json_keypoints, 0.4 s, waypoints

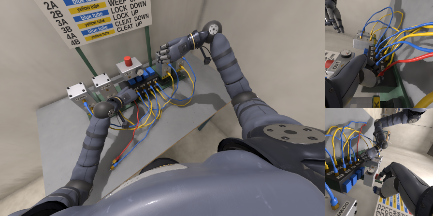R 565 -159 289, 68 53 -50, -61 79 0, 12, tips 15 28 124, 15 66 125, 7 44 75, -10 40 66, -21 39 60. L 532 32 94, 61 1 -79, -32 92 -24, 0, tips 14 -37 124, 16 -58 125, 6 -45 62, -10 -43 56, -22 -42 51. Base. Camera 117 -20 600, 50 -16 -85, -30 -95 0
{"right": {"points": [482.8, -221.9, 349.3, 574.6, -171.1, 288.9, 555.2, -146.0, 288.9], "thumb": [14.9, 27.9, 124.3], "index": [15.3, 65.7, 125.1], "middle": [6.7, 43.6, 74.5], "ring": [-9.6, 39.9, 65.7], "little": [-20.9, 38.7, 59.5]}, "left": {"points": [459.2, 31.0, 189.6, 529.2, 40.9, 92.1, 535.6, 22.6, 96.9], "thumb": [13.7, -36.7, 124.0], "index": [15.8, -58.3, 125.3], "middle": [6.5, -45.1, 62.2], "ring": [-10.3, -42.7, 55.6], "little": [-21.9, -42.1, 50.7]}, "base": [0.0, 0.0, 0.000]}

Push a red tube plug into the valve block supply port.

{"right": {"points": [481.1, -220.8, 350.0, 573.5, -171.4, 289.5, 554.6, -146.1, 289.4], "thumb": [15.5, 27.7, 124.2], "index": [15.4, 65.9, 125.5], "middle": [6.6, 43.6, 74.7], "ring": [-9.6, 39.8, 65.6], "little": [-20.7, 38.6, 59.5]}, "left": {"points": [467.1, 35.7, 191.4, 536.9, 45.1, 93.7, 543.2, 26.8, 98.5], "thumb": [19.3, -50.2, 119.5], "index": [17.4, -46.3, 121.4], "middle": [6.5, -45.2, 62.2], "ring": [-10.7, -42.1, 56.2], "little": [-21.4, -42.1, 50.7]}, "base": [0.1, 0.0, 0.001]}
